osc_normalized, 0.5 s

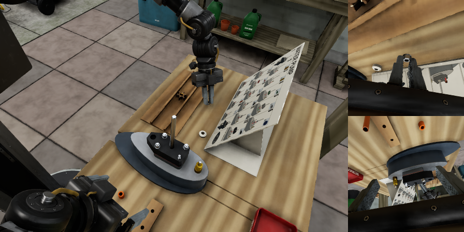R 466 -7 992, 17 56 -81, -96 29 0, 110. L 561 487 844, 30 -36 -88, 77 64 0, 12. Base. Camera 602 -128 1468, -18 61 -77, 94 34 5

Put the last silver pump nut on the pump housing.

[0.000, 0.000, 0.000, 0.000, 0.000, 0.000, -0.99, 0.003, -0.274, 0.396, 0.028, 0.010, -0.066, 1.00, 0.000, 0.000, 0.000]
